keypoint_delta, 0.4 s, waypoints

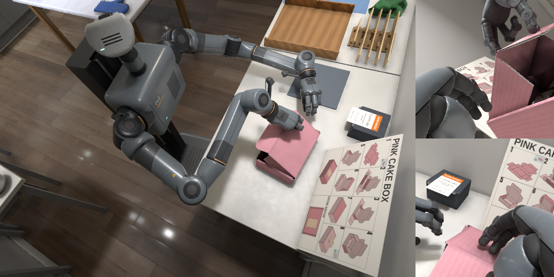R 180 801 448, 16 94 30, 84 3 -54, 56, tips 17 10 124, 27 82 125, 6 82 125, -13 41 64. L 284 871 529, 2 73 -68, -4 68 73, 40, tips 17 -19 124, 26 -75 124, 6 -75 124, -13 -41 66. Base. Camera 1768, -15 89 44, 99 17 0

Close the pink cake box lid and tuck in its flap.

R500500500503500498496500503t500501500i500500500m500499500 L486533476503505507501500499t500501500i500500500r500500500 B500500500
